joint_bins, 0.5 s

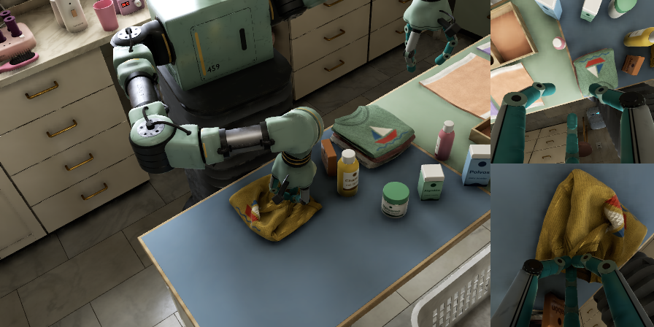R joints 89 14 -89 85 -121 119 23, 479 -32 866, -20 -3 -98, -97 -14 21, 1, tips 0 -10 144, 7 3 144, -8 3 144. L joints 130 57 -108 101 -111 127 -72, 439 342 1069, 0 0 -100, 34 -94 0, 60, tips 0 38 147, 33 -19 147, -33 -19 147. Torso joints 276. Base. Camera 1143 -354 1704, -68 23 -70, 43 89 -12

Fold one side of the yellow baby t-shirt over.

133 118 123 104 136 135 111 0 128 128 128 128 128 128 128 128 128 128 128 128 128 128 128 128 108 128 128 128 128 128 128 128 128 128 128 128 128 128
